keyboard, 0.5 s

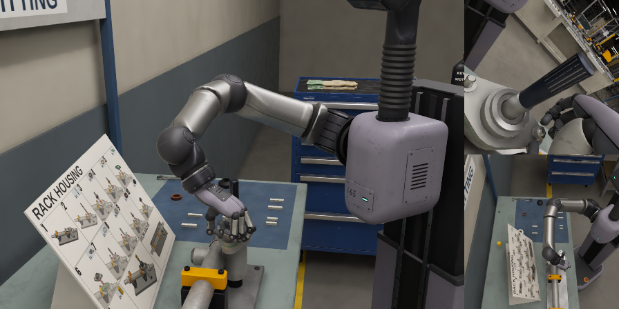R -8 436 807, 0 100 0, 91 0 -42, 15, tips 14 20 91, 14 59 92, 5 36 62, -8 34 55. Base. Camera 572, 0 31 95, 100 1 0

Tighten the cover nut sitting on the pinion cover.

> d2 s1 q30 x1
